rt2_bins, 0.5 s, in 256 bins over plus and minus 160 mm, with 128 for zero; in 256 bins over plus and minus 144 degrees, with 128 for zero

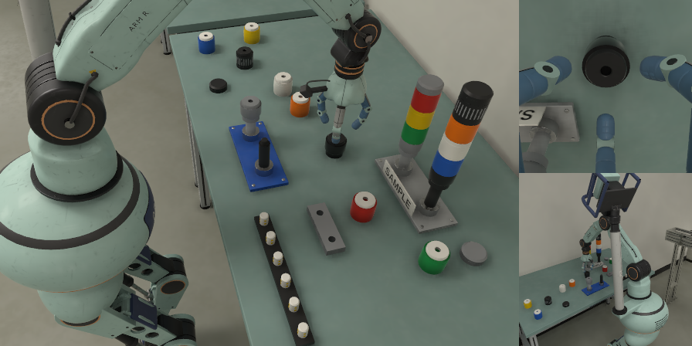R 517 65 85, 0 0 -100, 50 87 0, 64, tips 0 -40 147, 35 20 147, -34 20 147. Base. Camera 134 -693 804, 17 66 -73, 97 -24 1

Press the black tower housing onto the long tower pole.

0 128 130 93 128 128 128 140 128 128 128 128 128 128 128 128 128 128 128 128
